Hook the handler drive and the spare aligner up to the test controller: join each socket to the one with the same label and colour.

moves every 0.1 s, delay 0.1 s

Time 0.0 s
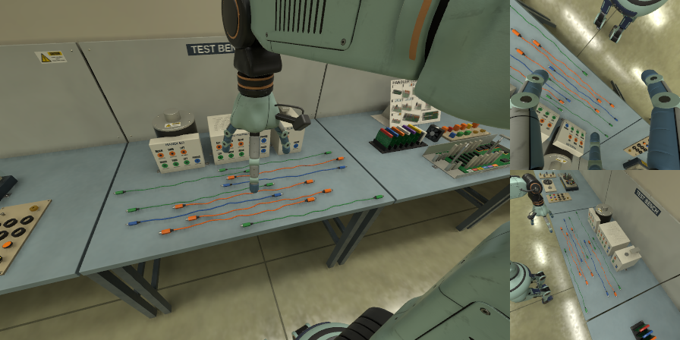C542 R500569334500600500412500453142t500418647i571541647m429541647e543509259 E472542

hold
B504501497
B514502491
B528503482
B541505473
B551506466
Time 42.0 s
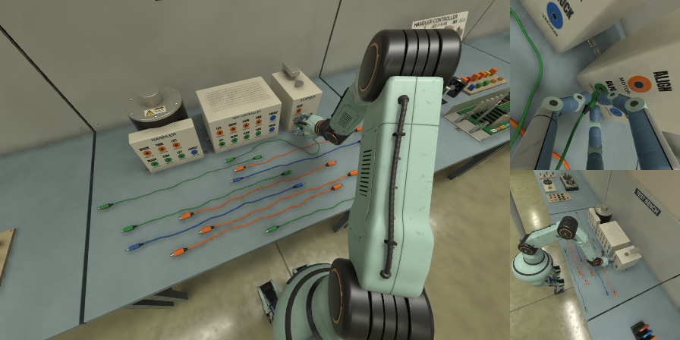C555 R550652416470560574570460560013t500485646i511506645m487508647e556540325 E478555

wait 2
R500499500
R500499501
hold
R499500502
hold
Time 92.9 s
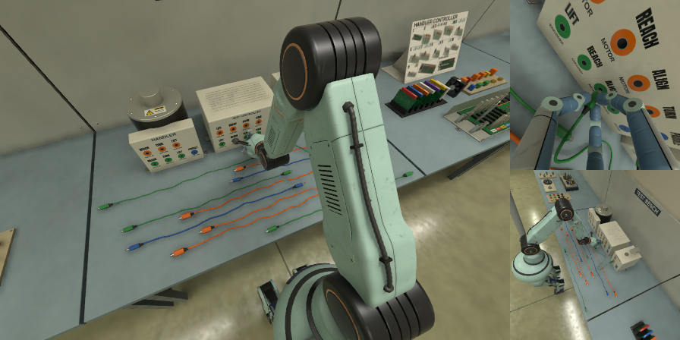C555 R494652393468555577569458559011t500485646i510505645m488508647e523535317 E478555

R500500500
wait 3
R500500501
hold
R500500501
R500500502
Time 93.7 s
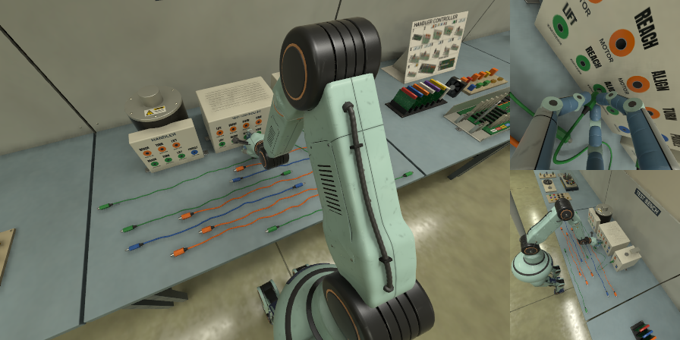C555 R494652393468555577569458559011t500485646i510505645m488508647e523535317 E478555

hold
R499499501
R499499501
hold
hold
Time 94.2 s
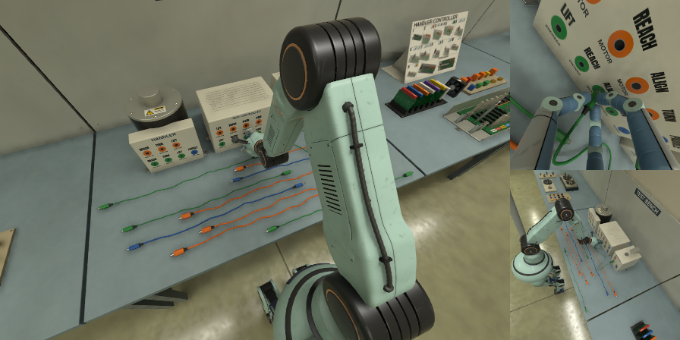C555 R493652394468555577569458559011t500485646i510505645m488507647e523535317 E478555

hold
hold
hold
hold
hold
R500500501
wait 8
R499500501
hold
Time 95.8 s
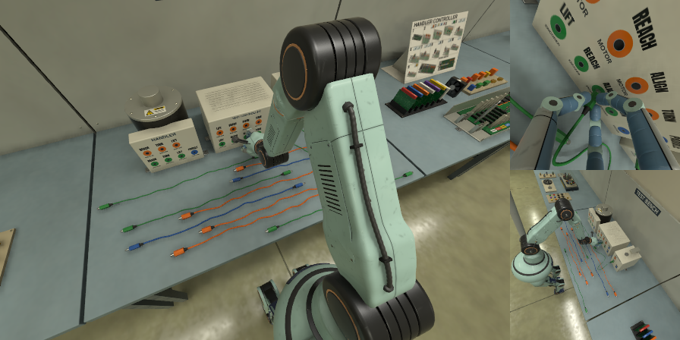C555 R493652394468555577569458559011t500485646i510505645m488507647e523535317 E478555

R499500500
Ri499500499m505494496
Rm504495497
hold
Ri501500501
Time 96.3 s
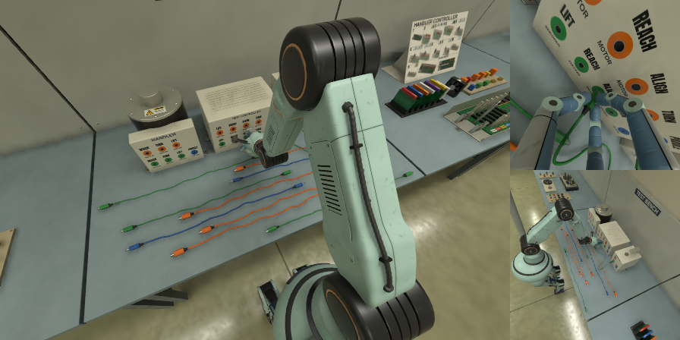C555 R493652394468555577569458559011t500485646i510505645m488507647e523535317 E478555

hold
hold
hold
R500501501
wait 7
R500500500
R500500499
hold
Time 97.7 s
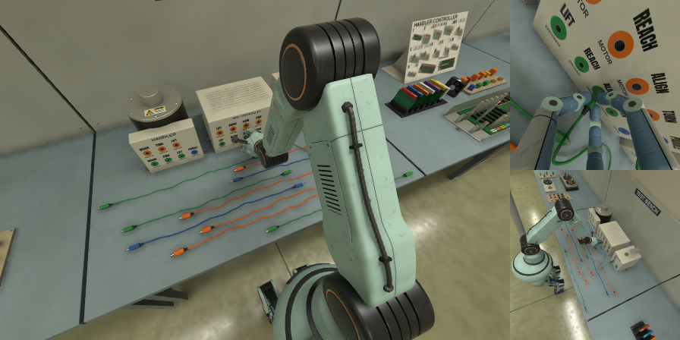C555 R493652394468555577569458559011t500485646i510505645m488507647e523535317 E478555

R500500499
hold
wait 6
R500500501i498499499m506494497
Rt500505498
R499500501
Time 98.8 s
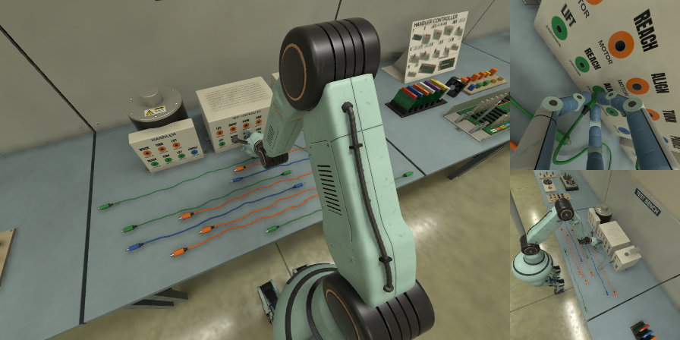C555 R493652394468555577569458559011t500485646i510505645m488507647e523535317 E478555

R499500502i499500499
hold
Ri499500499m506493496
R499500502t500507497i498499499m508493495
Rt500508497i497498498m509492494
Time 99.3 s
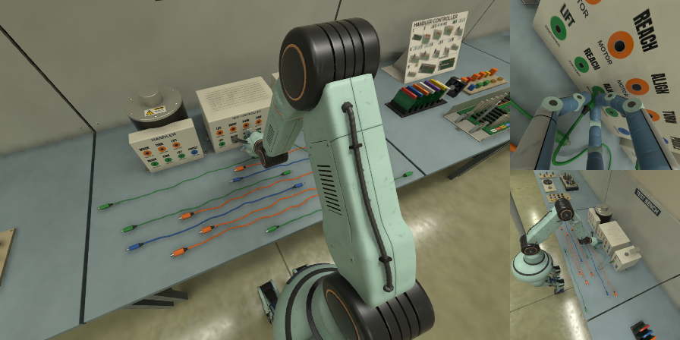C555 R493652394468556577569458559009t500485646i508504644m488507647e523536317 E478555

Rt500509496i496497498m510491494
Rt500510495i495497497m511490493
Rt500511495i495497497m512489492
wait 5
R499500502
R498500503
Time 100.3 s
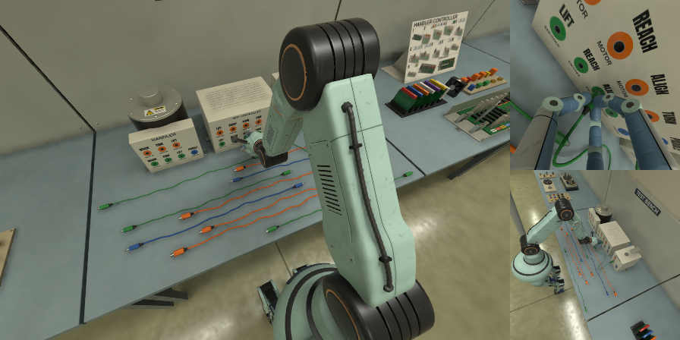C555 R493652394468555577569458559006t500485646i505503642m489507646e523536317 E478555

hold
hold
R499501503
hold
hold
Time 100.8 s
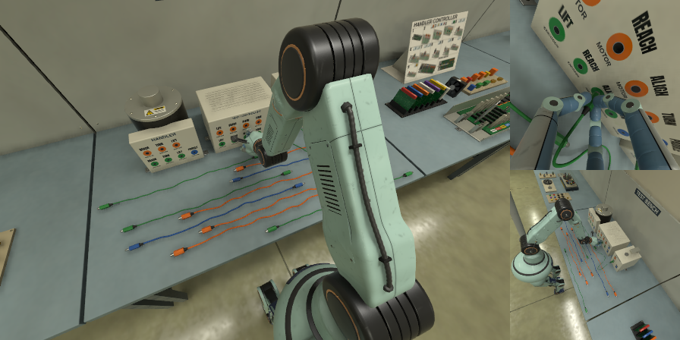C555 R492652395468556577569458559006t500485646i504502642m489507646e523536318 E478555

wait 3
Rm512488492
hold
R498500503
hold
R499501504
R499501505
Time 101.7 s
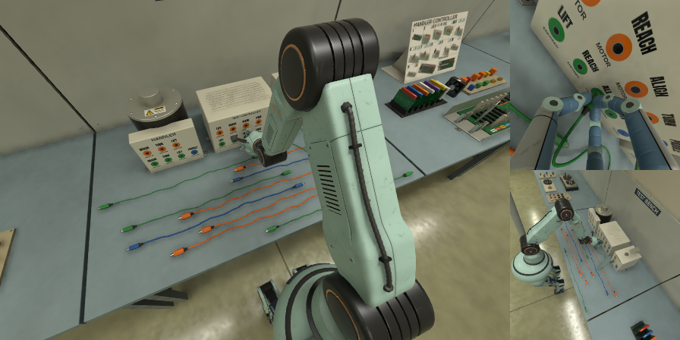C555 R492652395468556577569458559006t500485646i504502642m489507646e523536318 E478555

R498500505
R498500505
hold
R498501505
Rt500512494
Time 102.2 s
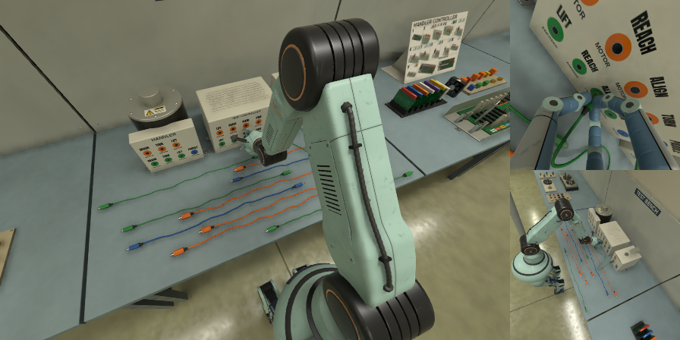C555 R492652396468556577569458559006t500485646i504502641m488506646e523536318 E478555

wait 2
Rt500513494i495497497m515487490
R497501506t500514493i494496496m516487489
R497501507
R497501507
R497501507
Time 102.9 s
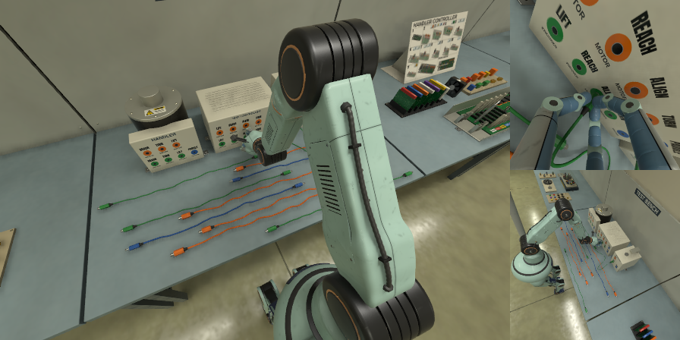C555 R492652396468556577569458559006t500485646i504502641m488506646e523536318 E478555

R497501508
hold
hold
hold
hold
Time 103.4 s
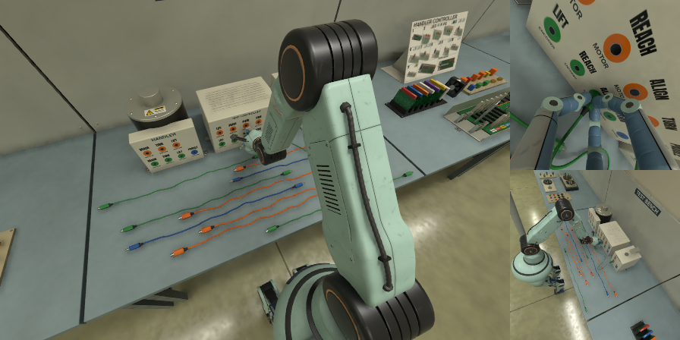C555 R492652397468556577569458559005t500485646i504502641m488506646e523536318 E478555

hold
R499501501i495497497
R500500498t500511495i496498498m512490493
R500500498t500504498i499499499m504496498
R500500498t500499500i501500500m499500500
Rt500497500i503501500m497501500
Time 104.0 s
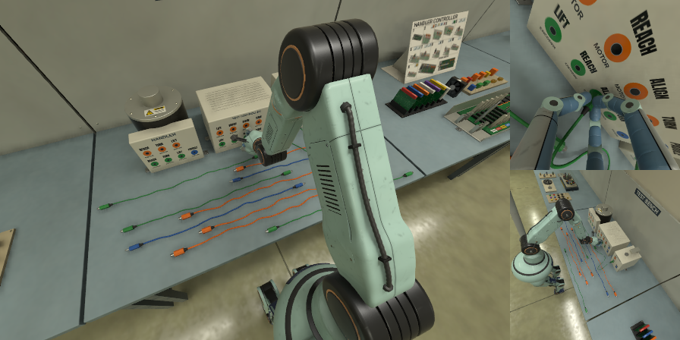C555 R492652396468555577569458559006t500485646i504502642m488507647e523536317 E478555

R501500498t500495500i505503500m496501499
R502500495t500493500i510506503m494503499
R503500493t500496500i511507504m494503500
R503500493i509506504m496502500
R504498493i506504502m499501500
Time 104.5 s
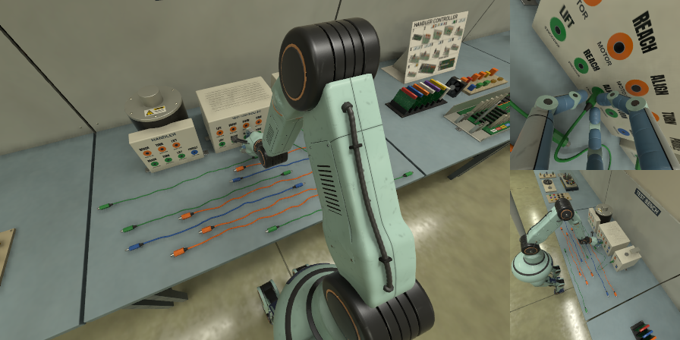C555 R493652394468556577569458559022t500478646i512507643m482510646e523535317 E478555

R505490488i504502501
R506481483i502501501
R507477481
R508477483
R505486490
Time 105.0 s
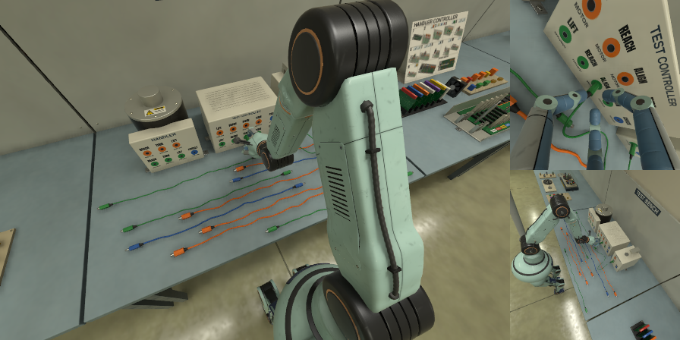C555 R496645386468555577569458559028t500478646i519511646m481511646e526528310 E478555

hold
hold
hold
hold
R498500498500504500500
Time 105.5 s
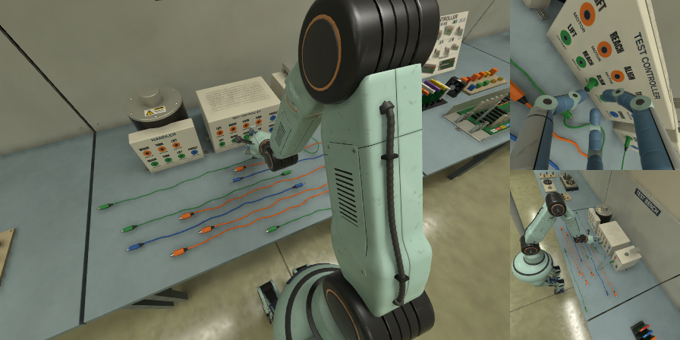C555 R497641384468555577569458559028t500478646i519511646m481511646e527525307 E478555

R495500496500508500500
R493501494500513500500
R492501494500516500500
R492502494499517500500
R492503493499517500500
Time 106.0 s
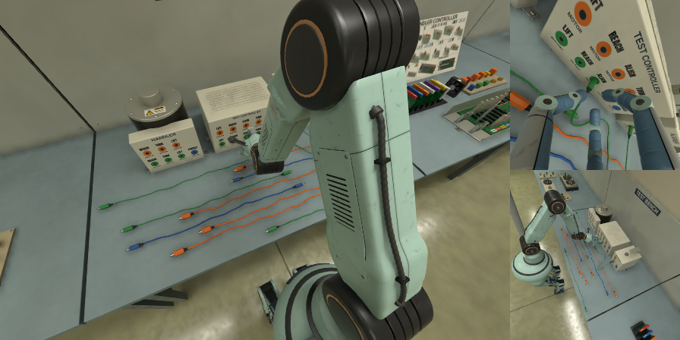C555 R494641382485556582580459543028t500478646i519511646m481511646e519525304 E478555

R493504494500517499500
R494505495500517499500
R494506495499517500500
R495507496499517500500
R496506497500518500500
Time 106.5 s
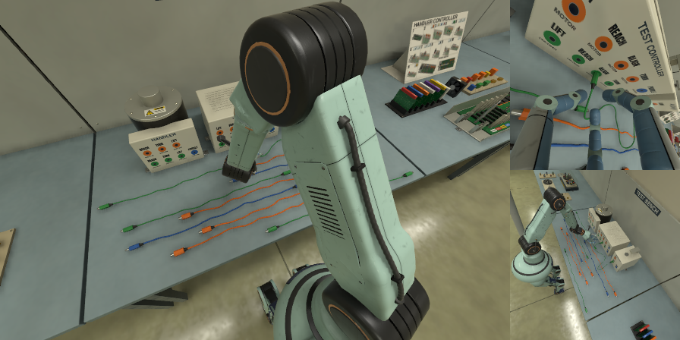C555 R492644379508557582589459519028t500478646i519511646m481511646e510528302 E478555

R497507497500518500500
R497507498499517500500
R498508499499517500500
R498510500500517500500
R499511500500517500500
